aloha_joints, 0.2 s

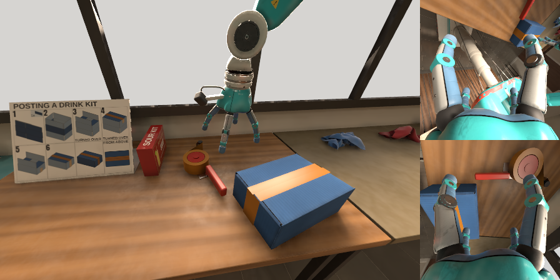R joints 111 39 -129 100 -73 39 -77, 479 -171 229, 13 1 -99, 80 -59 10, 126, tips 0 -73 123, 73 0 123, 0 73 123, -73 0 123. L joints 47 80 -45 106 -54 78 6, 381 292 328, -18 -62 -77, 92 -38 9, 126, tips 0 73 123, 73 0 123, 0 -73 123, -73 0 123. Torso joints 586. Base. Head -16 30. Camera 163 -24 405, 83 -24 -50, -27 -96 0
[0.812, 1.394, -0.787, 1.845, -0.943, 1.355, 0.110, 1.00, 0.000, 0.073, 0.123, 0.073, 0.000, 0.123, 0.000, -0.073, 0.123, -0.073, 0.000, 0.123, 1.939, 0.679, -2.246, 1.738, -1.272, 0.675, -1.341, 1.00, 0.000, -0.073, 0.123, 0.073, 0.000, 0.123, 0.000, 0.073, 0.123, -0.073, 0.000, 0.123, 0.586, 0.000, 0.000, 0.000, -0.277, 0.524]

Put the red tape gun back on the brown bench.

[0.812, 1.397, -0.785, 1.846, -0.941, 1.355, 0.109, 1.00, 0.000, 0.072, 0.123, 0.072, 0.000, 0.123, 0.000, -0.073, 0.123, -0.073, 0.000, 0.123, 1.980, 0.793, -2.232, 1.862, -1.326, 0.714, -1.311, 1.00, 0.000, -0.073, 0.123, 0.073, 0.000, 0.123, 0.000, 0.073, 0.123, -0.073, 0.000, 0.123, 0.585, 0.000, 0.000, 0.000, -0.277, 0.525]
